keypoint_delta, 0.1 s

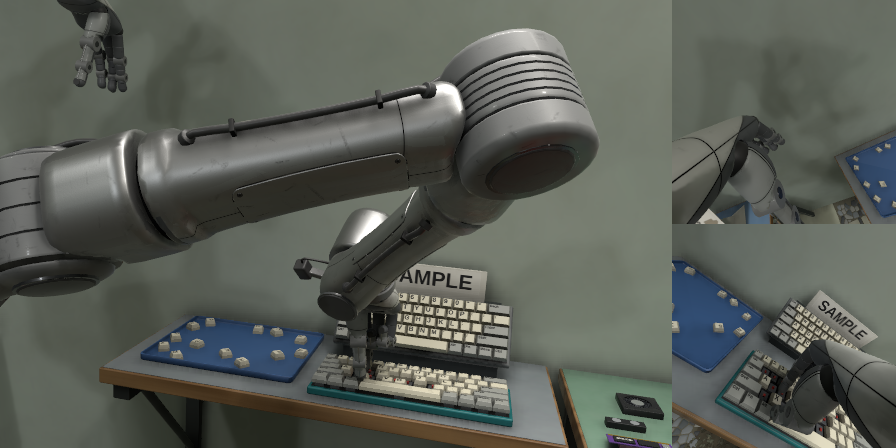R 64 361 870, 0 100 -1, 28 1 96, 10, tips 15 30 134, 17 67 136, 7 47 76, -11 44 67. L -375 -34 1003, 0 100 0, -5 0 -100, 104, tips 9 10 133, 25 -112 135, 6 -113 135, -11 -113 131. Base. Camera 407, 1 17 99, 100 -6 0

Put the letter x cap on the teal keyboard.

R500497500498501495501501503t500498500i499501500m500500500r500500500 L500500500 B500500500
